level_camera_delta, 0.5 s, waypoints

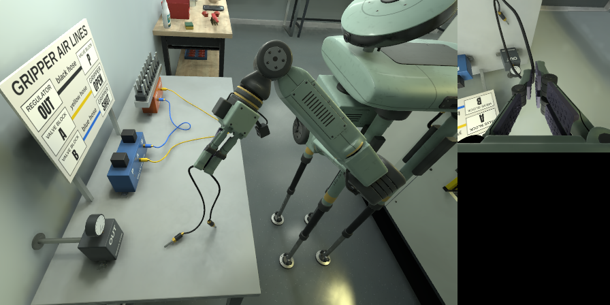R -29 365 323, -51 73 -46, 25 -39 -89, 4. Base. Camera 1536, 4 71 70, 100 -6 0

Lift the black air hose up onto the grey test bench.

R515619594520513478496 B500500500
